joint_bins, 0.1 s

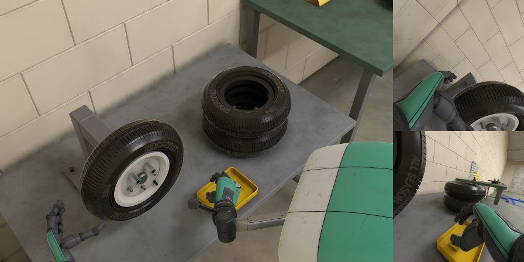R joints 20 27 -49 97 141 94 -51, 510 -236 104, 61 -21 -76, 18 -90 40, 31, tips 15 24 124, 23 69 126, 6 70 126, -10 40 66, -21 39 60. L joints 29 13 -3 73 96 -44 10, 646 125 275, 19 -98 -1, -98 -19 1, 96, tips 15 21 118, 21 -115 119, 4 -115 120, -13 -116 117, -28 -113 96. Torso joints 268. Base. Camera 25 358 1208, 45 -50 -74, -77 -64 -4

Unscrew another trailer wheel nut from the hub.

127 108 138 126 116 135 149 82 128 128 128 128 128 128 128 128 128 128 128 128 128 128 128 128 128 128 128 128 128 128 255 128 128 128 128 128 128 128 128 128 128 128 128 128 128 128 128 128 128 128
